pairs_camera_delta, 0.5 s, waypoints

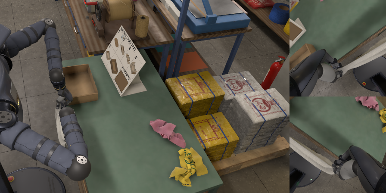R -389 221 1508, -56 68 47, 74 16 65, 0, tips 14 36 123, 23 47 125, 3 46 123, -10 43 56, -22 42 51. L -470 61 1649, -54 71 45, -77 -20 -61, 0, tips 16 -35 125, 24 -48 125, 7 -46 125, -10 -43 56, -22 -41 51. Base. Camera 2270, 11 -69 -72

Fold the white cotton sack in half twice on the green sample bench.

R: position x=+53 y=+32 z=+62 rotation rx=+3.2 ry=+6.4 rz=-5.8 thumb thumb_x=+3 thumb_y=+19 thumb_z=-8 index index_x=-3 index_y=-12 index_z=-5 middle middle_x=+2 middle_y=-7 middle_z=-4 ring ring_x=+0 ring_y=+0 ring_z=+0 little little_x=+1 little_y=+0 little_z=+0 | L: position x=+53 y=+32 z=+62 rotation rx=+3.5 ry=+6.2 rz=-5.4 thumb thumb_x=+2 thumb_y=-24 thumb_z=-10 index index_x=-4 index_y=+12 index_z=-5 middle middle_x=-3 middle_y=+9 middle_z=-6 ring ring_x=+0 ring_y=+0 ring_z=+0 little little_x=+0 little_y=+0 little_z=+0 | base forward=+0 left=+0 turn_left=+0.0
